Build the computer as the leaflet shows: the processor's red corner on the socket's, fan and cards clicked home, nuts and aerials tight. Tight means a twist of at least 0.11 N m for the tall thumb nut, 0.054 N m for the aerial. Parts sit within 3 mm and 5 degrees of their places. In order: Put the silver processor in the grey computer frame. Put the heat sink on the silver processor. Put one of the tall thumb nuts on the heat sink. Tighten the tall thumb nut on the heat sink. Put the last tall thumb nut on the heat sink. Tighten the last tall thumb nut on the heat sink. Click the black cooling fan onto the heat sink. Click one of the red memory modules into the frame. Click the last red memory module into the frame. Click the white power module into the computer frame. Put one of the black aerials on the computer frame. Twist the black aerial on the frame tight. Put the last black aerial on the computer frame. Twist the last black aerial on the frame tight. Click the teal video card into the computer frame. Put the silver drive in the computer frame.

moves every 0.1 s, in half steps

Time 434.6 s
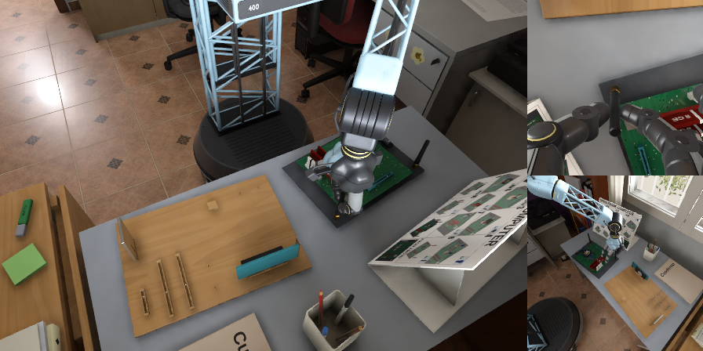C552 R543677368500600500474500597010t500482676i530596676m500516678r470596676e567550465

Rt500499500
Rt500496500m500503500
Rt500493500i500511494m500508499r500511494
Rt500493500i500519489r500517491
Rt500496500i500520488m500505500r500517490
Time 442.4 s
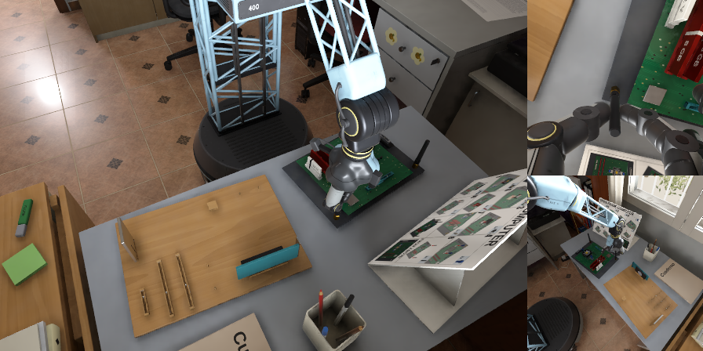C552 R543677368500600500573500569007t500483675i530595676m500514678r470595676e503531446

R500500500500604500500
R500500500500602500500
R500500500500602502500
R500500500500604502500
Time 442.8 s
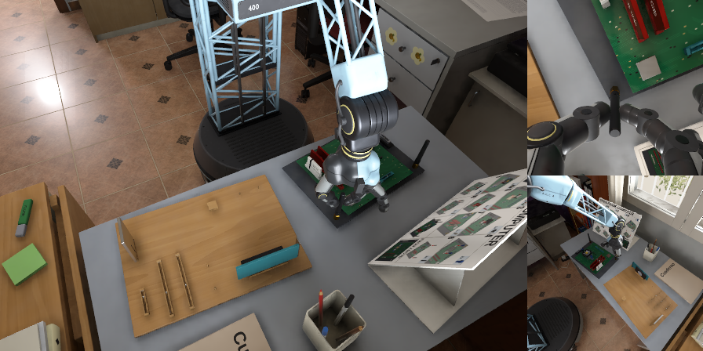C552 R543677368500600500600500502007t500483675i530595676m500514678r470595676e513529448

R500500500500604500500
R500498500500604500500
R498498500500602500500
R500498500500602500500
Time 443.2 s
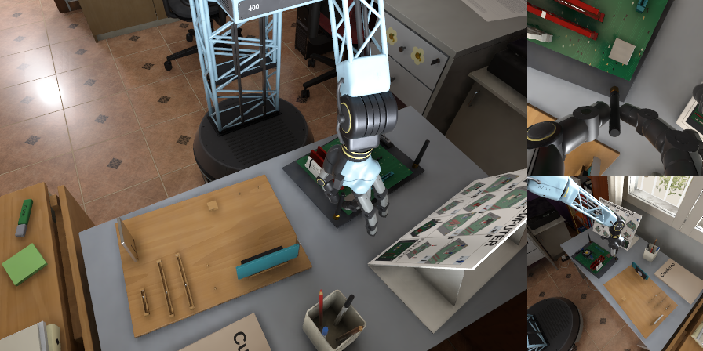C552 R543677368500600500581500441007t500483675i530595676m500514678r470595676e522529451

R498498500500602500500
R498498500500604502500
R500498500500604502500
R500498502500604500500e554512519
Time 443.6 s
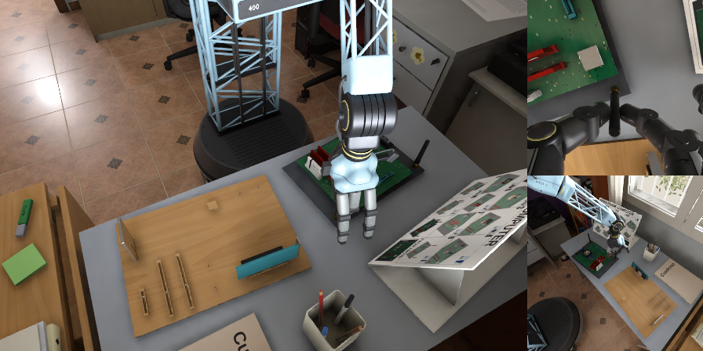C552 R542677368500600500511500401007t500483675i530595676m500514678r470595676e532531454

R500500502500602500500
R502500502500602500500
R502498500500602500500
R500498502500604500500
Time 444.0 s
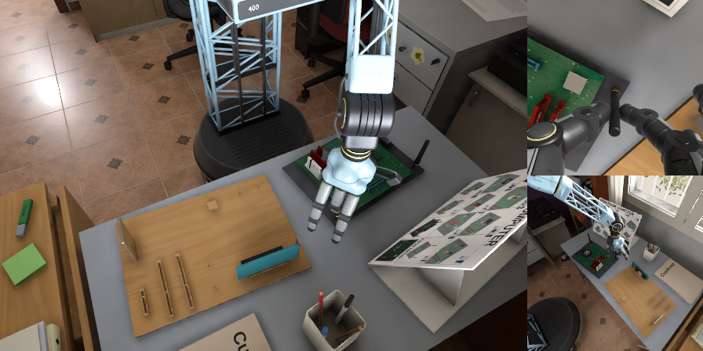C552 R542677368501600500449500414007t500483675i530595676m500514678r470595676e542534457

R500500502500602502500
R502500500500600500500
R502500500500598500500
R500500500500598500500
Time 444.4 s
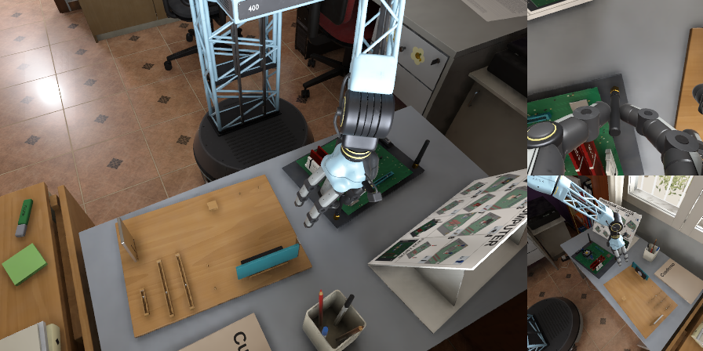C552 R542677368500600500403500477007t500483675i530595676m500514678r470595676e550537460

R500500500500598500500
R500500500500598500500e544528515
R502500502500598500500
R502500500500596502500
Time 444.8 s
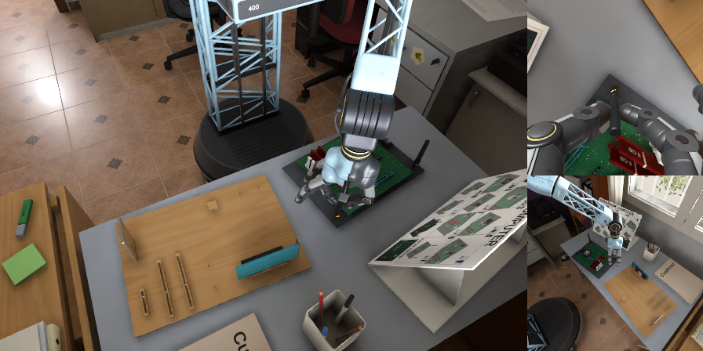C552 R543677368500600500407500538007t500483675i530595676m500514678r470595676e559543463

R502500500500594500500
R500500500500592500500
R500500502500590500500
R500500500500576500500
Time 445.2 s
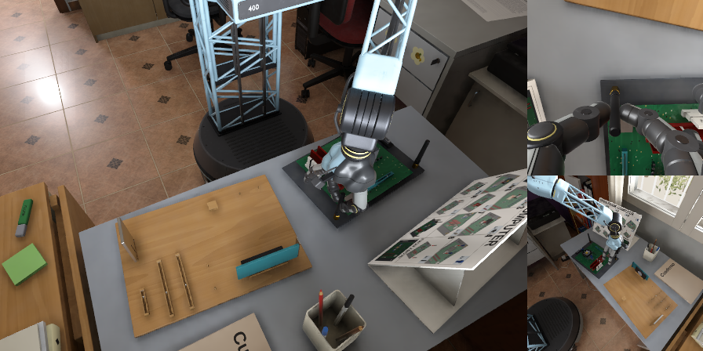C552 R543677368500600500457500590007t500483675i530595676m500514678r470595676e565548465

R500500500500556500500
R500498500500530500500e514512504
hold
R500500500
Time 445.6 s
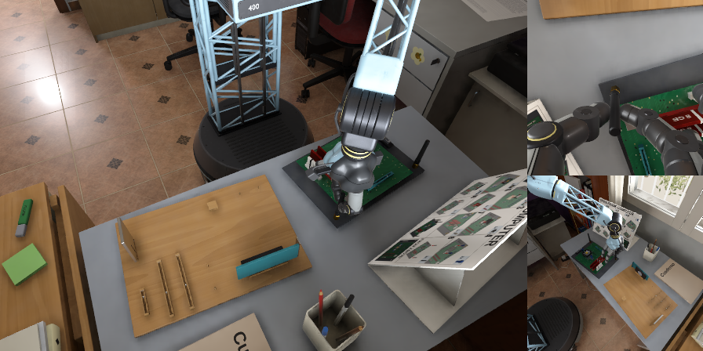C552 R543677368500600500475500597007t500483675i530595676m500514678r470595676e568550466

hold
Rt500504499m500493498
Rt500501500m500498500
Rt500499500m500501500
hold
Rt500499499m500501499
Rt500499500
Rt500496500m500503500
Rt500493500i500511494m500508500r500511494
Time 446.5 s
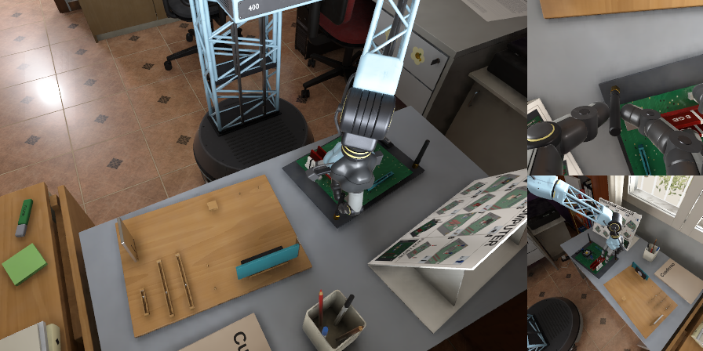C552 R543677368500600500474500597012t500481675i530595676m500517678r470595676e568550466

Ri500517491m500507500r500520489
Rt500496500i500517490r500520488
Ri500515490r500517488
Ri500513490r500511492
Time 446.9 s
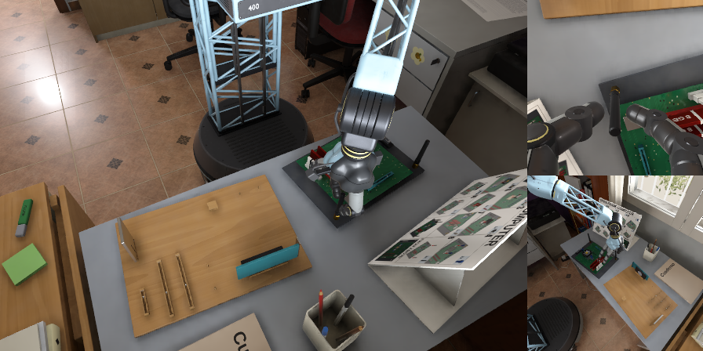C552 R543677368500600500474500597024t500475675i530612667m500523678r470614665e568550466

R500500500500496500500i500510492r500507494
R500500500500476500500i500506495r500503497
R500500500500454500500r500502498
R500498500500430500500
